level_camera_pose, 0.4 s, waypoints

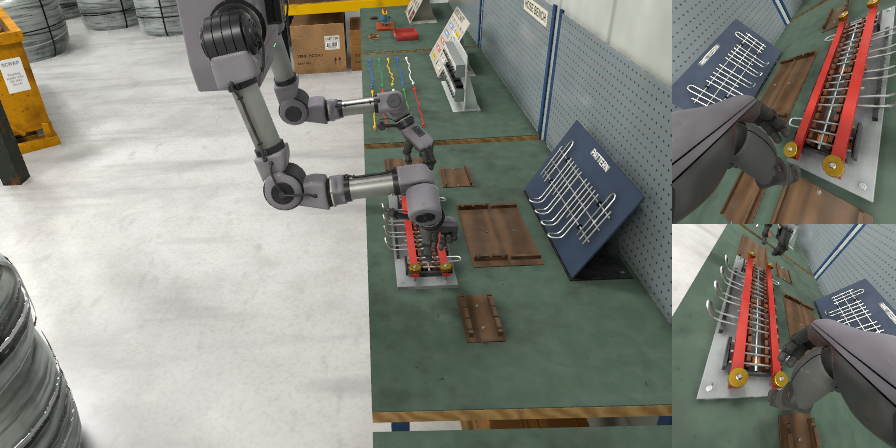R 188 843 1209, 0 100 0, 49 0 87, 42, tips 15 18 124, 23 75 125, 5 75 125, -11 40 66, -27 38 60. L 207 845 1690, 0 100 0, -73 0 69, 42, tips 15 -18 124, 23 -75 126, 5 -75 125, -11 -40 66, -27 -38 59. Base. Camera 955, -4 52 85, 100 7 0
R547711552500600500549500587042t500500500i500500500m500500500r500500500l500500500 L552711672500600500427500569042t500500500i500500500m500500500r500500500l500500500 B500500500

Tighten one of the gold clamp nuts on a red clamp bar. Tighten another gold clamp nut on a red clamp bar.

R528698549500600500583500555043t500499500i500501501m500501500l500500499 L532698676500600500415500553042t499500500i500499500m500499501l499500500
